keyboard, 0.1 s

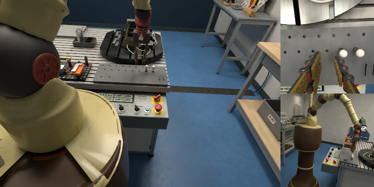R 22 508 853, -1 100 0, 100 1 -2, 29. Base. Camera 1505, 3 67 74, 100 -4 0

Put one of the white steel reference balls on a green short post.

> d9 w1
